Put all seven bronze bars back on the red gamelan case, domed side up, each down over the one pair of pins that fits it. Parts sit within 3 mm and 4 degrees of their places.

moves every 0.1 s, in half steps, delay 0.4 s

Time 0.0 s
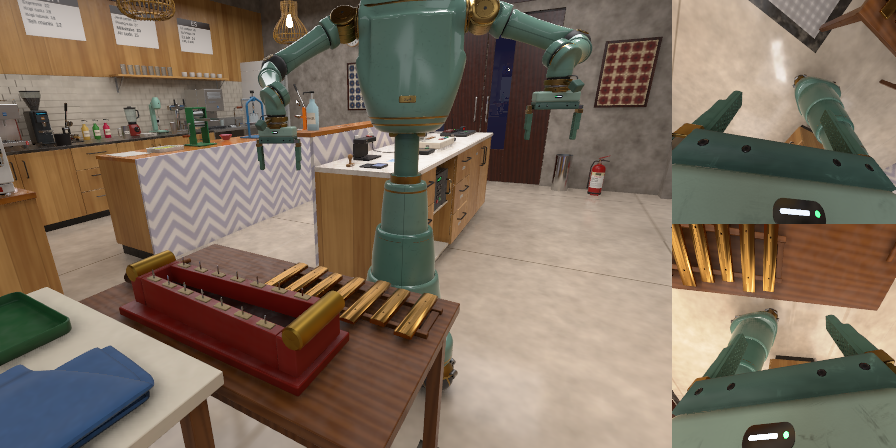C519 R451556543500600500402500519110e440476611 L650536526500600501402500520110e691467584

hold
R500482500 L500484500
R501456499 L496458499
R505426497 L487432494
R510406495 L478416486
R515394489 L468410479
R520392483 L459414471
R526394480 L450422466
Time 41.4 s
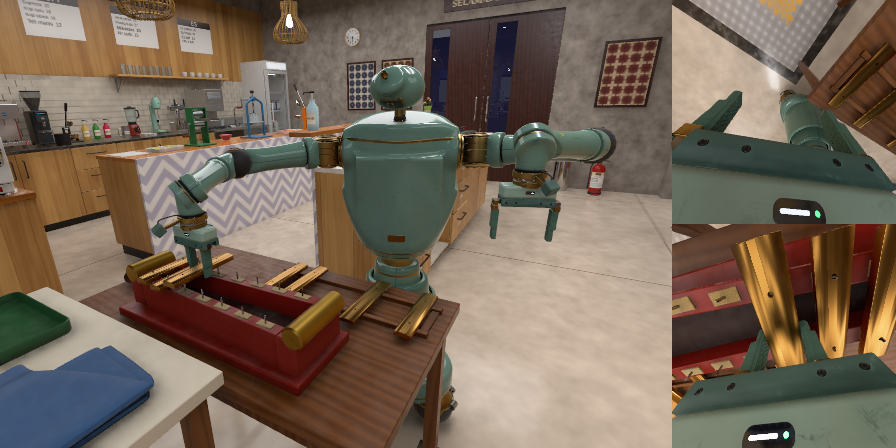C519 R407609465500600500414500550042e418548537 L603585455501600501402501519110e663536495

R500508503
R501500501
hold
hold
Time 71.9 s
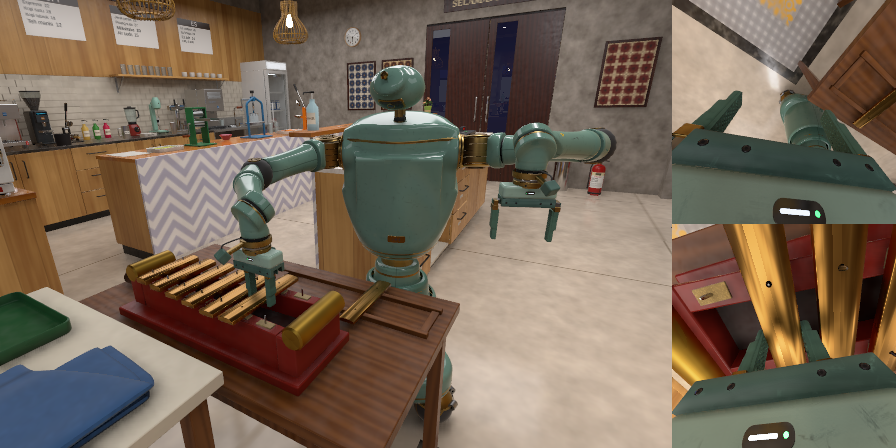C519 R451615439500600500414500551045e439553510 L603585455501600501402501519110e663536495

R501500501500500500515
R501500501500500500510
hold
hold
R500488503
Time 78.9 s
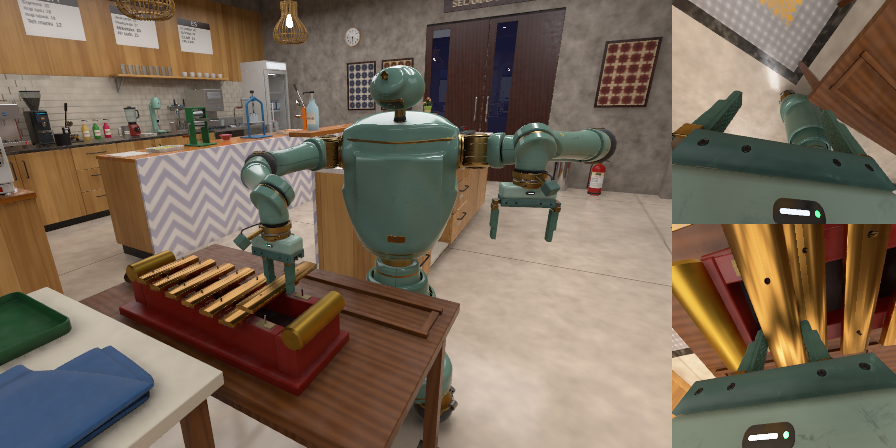C519 R462606436500600501414500551046e443547507 L603585454501600501402501519110e663536495

hold
hold
hold
hold
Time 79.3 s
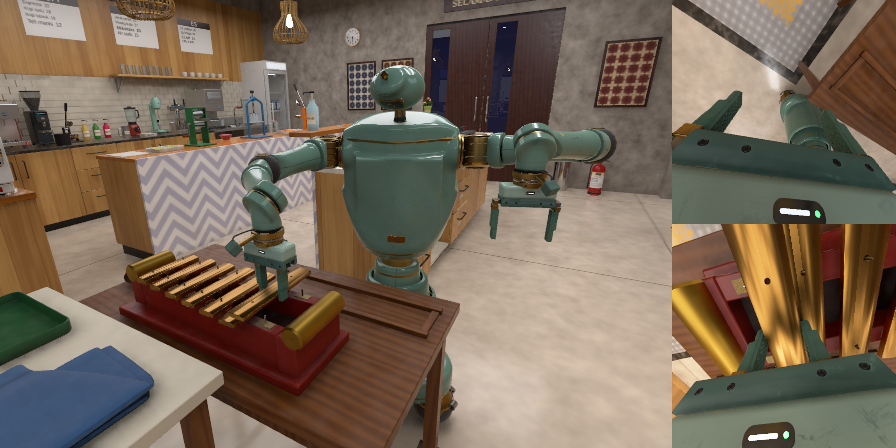C519 R460608434500600501414500551046e445549505 L603585455501600501402501519110e663536495

R502490504
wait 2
R501492501
hold
R512492495
R532494483499498499500
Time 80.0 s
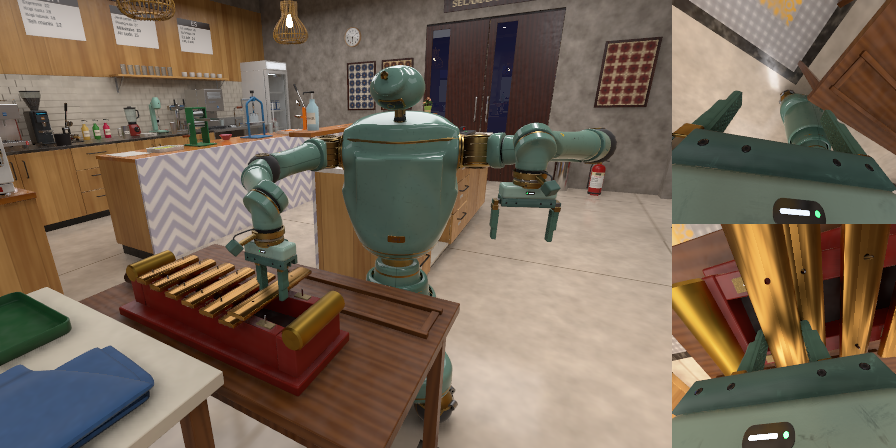C519 R460607434500600500414500551046e445548505 L604585455501600501402501519110e663536495

R538496478
R530494484499498501500
R514494494
R506498500
R500506503
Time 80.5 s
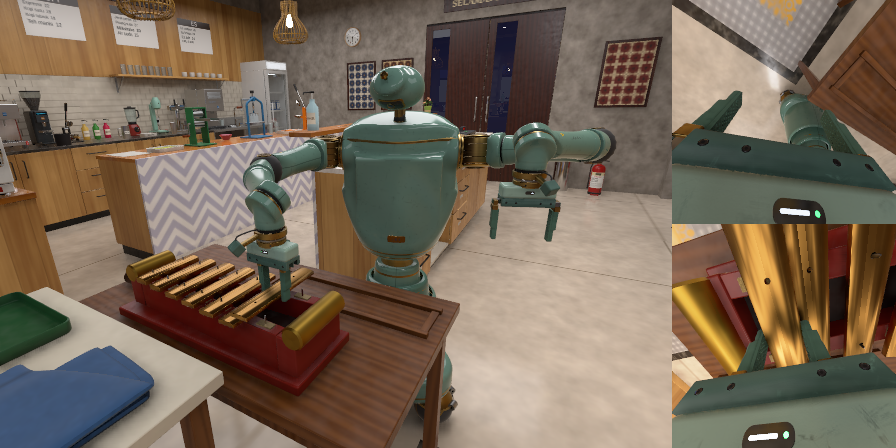C519 R462608433500600500414500551046e448549504 L603585455501600501402501519110e663536495

R500512503
R500516503
R501518501
R503516503
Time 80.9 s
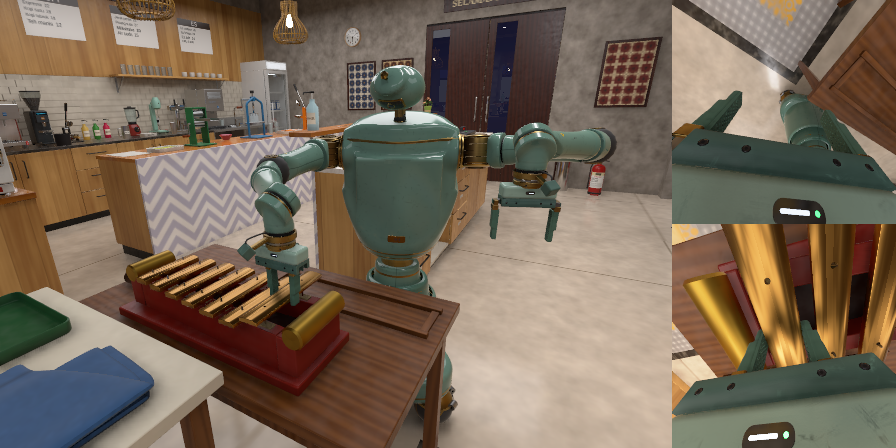C519 R466608430500600500414500550046e452549501 L603585455501600501402501519110e663536495

R501512501
R501506501
hold
hold
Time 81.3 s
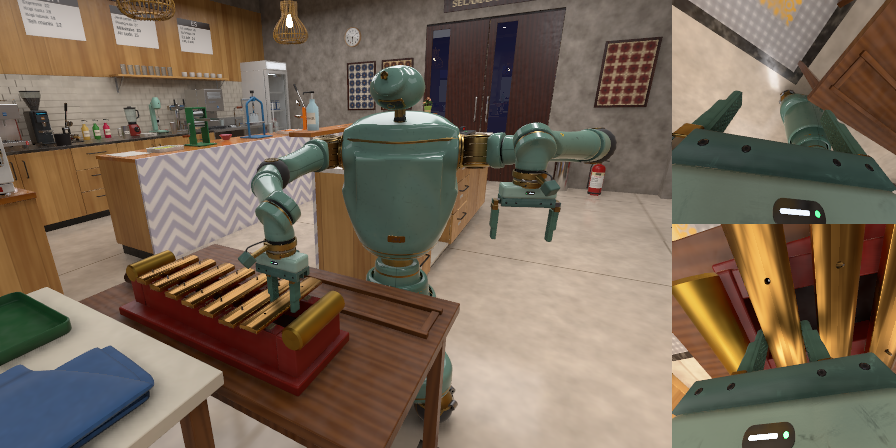C519 R466613430500600500414500550046e452552501 L603585455501600501402501519110e663536495

hold
R503500503500500500514
R503500503500500500507
hold
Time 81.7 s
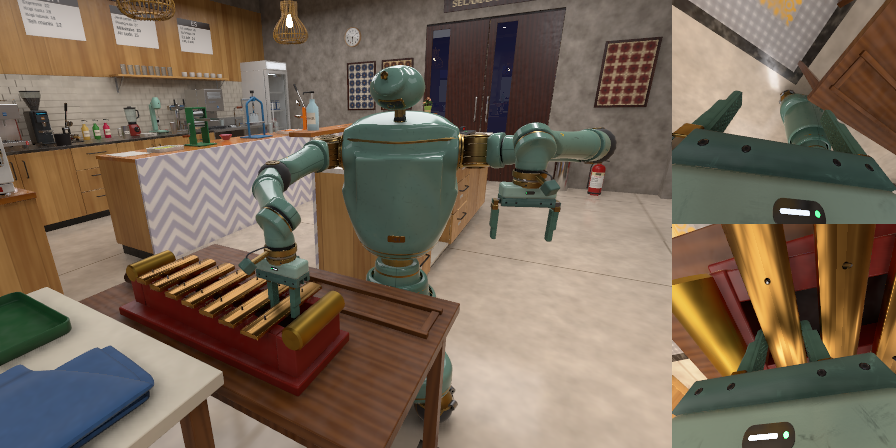C519 R466616430500600500414500550046e453553501 L603585455501600501402501519110e663536495

hold
R499490501
R499466501
R500442503
R503424505
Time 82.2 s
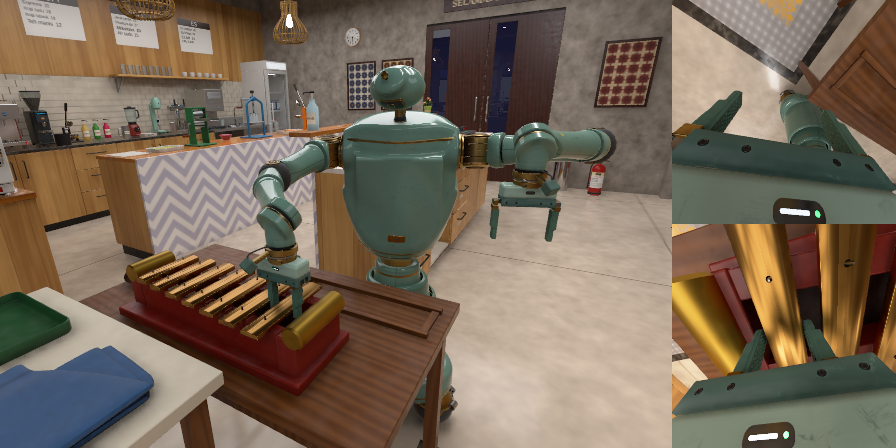C519 R467616430500600500414500550053e453553501 L604585455501600501402501519110e663536495

R511420521
R525422544
R538434566501498499527
R547450580
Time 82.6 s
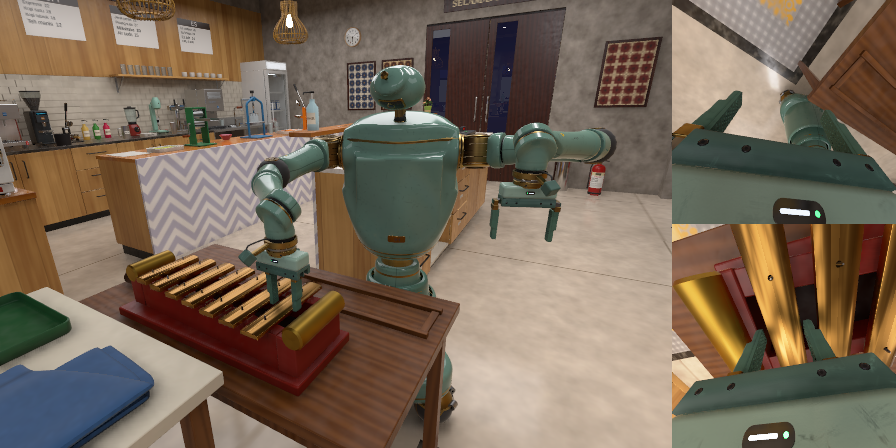C519 R467610430500600500414500550053e452550502 L604585455501600501402501519110e663536495

R545466578
R536478565
R524486543
R511494521
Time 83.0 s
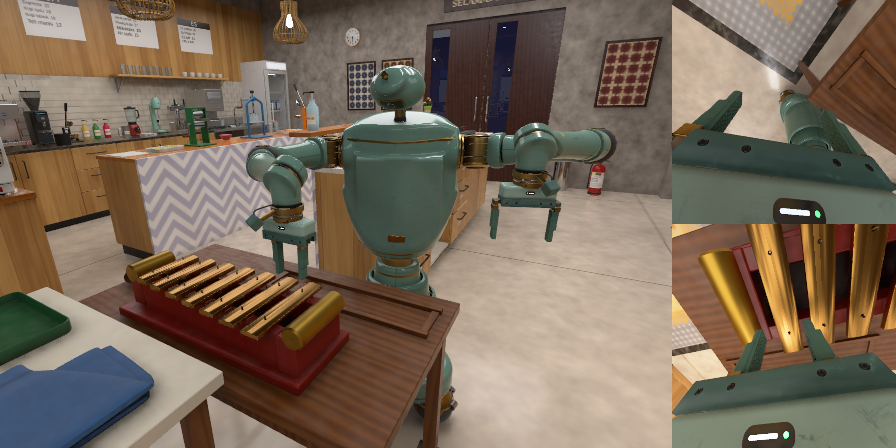C519 R471594438500600499413500550058e444542506 L604585455501600501402501519110e663536495

hold
hold
hold
hold
